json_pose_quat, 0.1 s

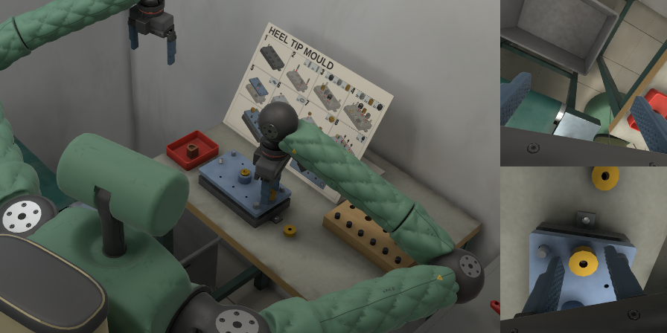R 549 -40 71, -2 0 -100, -99 -14 2, 45. L 719 439 183, 1 0 -100, 0 -100 0, 110. Camera -594 -631 1283, 65 37 -66, 54 -84 6
{"right": {"position": [0.549, -0.040, 0.071], "rotation": [0.008, 0.756, -0.654, -0.008], "gripper": 0.045}, "left": {"position": [0.719, 0.439, 0.183], "rotation": [0.000, 1.000, 0.000, 0.003], "gripper": 0.110}}

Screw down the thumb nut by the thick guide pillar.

{"right": {"position": [0.550, -0.040, 0.071], "rotation": [0.005, 0.838, -0.546, -0.007]}}
